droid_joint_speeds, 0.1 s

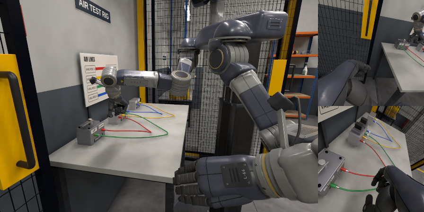R joints -61 71 75 64 83 100 -63, 508 -68 157, 22 4 -97, -45 -88 -14, 12, tips 18 28 107, 17 66 108, 6 44 73, -10 41 63, -21 39 58. L joints 106 46 -47 74 94 -116 -27, 256 472 191, -9 -71 -69, -99 13 0, 96, tips 15 12 123, 21 -106 124, 4 -106 125, -13 -107 122, -28 -104 102. Torso joints 620. Base. Camera 404 766 430, -15 -96 -26, -99 15 0

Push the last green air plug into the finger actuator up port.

[-0.21, -0.02, -0.04, 0.13, -0.12, 0.14, 0.01, 0.87, 0.000, 0.000, 0.000, 0.000, 0.000, 0.000, 0.000, 0.000, 0.000, 0.000, 0.000, 0.000, -0.003, 0.002, 0.014, 0.00, 0.00, 0.00, 0.00, 0.00, 0.00, 0.00, 0.00, 0.000, 0.000, 0.000, 0.000, 0.000, 0.000, 0.000, 0.000, 0.000, 0.000, 0.000, 0.000, 0.000, 0.000, 0.000, 0.000, 0.000, 0.000, 0.00]
